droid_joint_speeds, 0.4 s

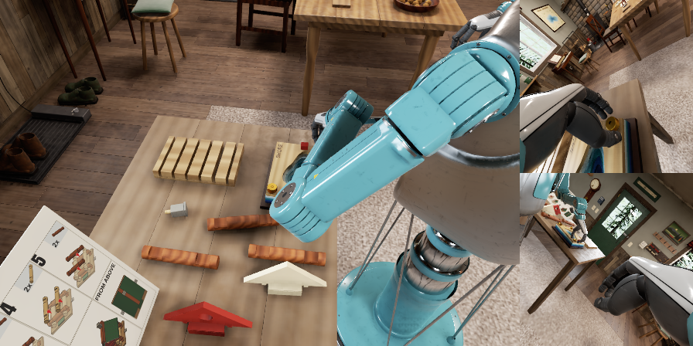R joints -34 64 39 103 123 -69 -73, 340 -413 203, 16 30 -94, 47 81 34, 12, tips 16 33 125, 21 60 126, 4 60 125. L joints 25 38 -57 129 9 -80 52, 370 117 74, 0 0 -100, -96 26 0, 36, tips 15 -21 125, 24 -72 126, 6 -72 126. Torso joints 359. Base. Camera -130 717 748, 55 -42 -72, -60 -80 1

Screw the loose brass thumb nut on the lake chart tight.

[0.00, 0.00, 0.00, 0.00, 0.00, 0.00, 0.00, 0.88, 0.000, 0.000, 0.000, 0.000, 0.000, 0.000, 0.000, 0.000, 0.000, 0.02, 0.04, -0.02, -0.01, 0.06, 0.10, -0.10, 0.83, 0.003, -0.042, -0.007, -0.002, 0.025, -0.002, 0.000, 0.023, -0.005, 0.000, 0.000, 0.000, 0.000]
